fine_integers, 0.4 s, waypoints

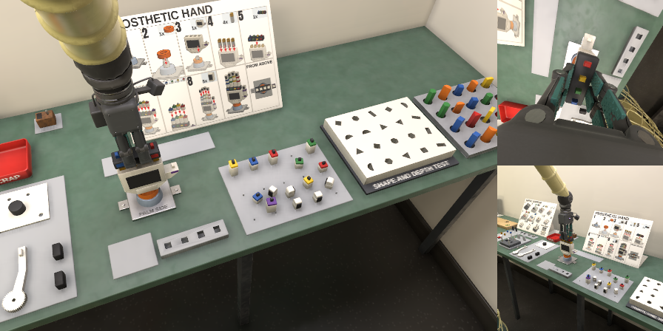R 694 -313 168, 0 -1 -100, -95 -30 0, 31. Base. Camera 185 -496 751, 62 -5 -78, -6 -100 2
69408,-31268,16754,25288,-18553,23,3142,0,0,0

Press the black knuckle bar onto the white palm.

69407,-31313,15996,25293,-18558,31,2303,6,1,3
